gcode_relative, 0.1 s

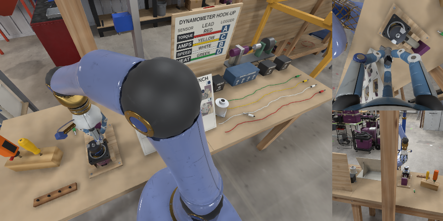R 393 232 227, -1 -2 -100, 100 7 -1, 15, tips 0 -16 146, 14 9 146, -12 7 146. Base. Camera 11 121 733, 59 -25 -77, -39 -92 0

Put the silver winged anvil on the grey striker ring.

G91 G1 X2.3 Y11.3 Z-3.0 A0.2 B0.0 C0.0 S0.1
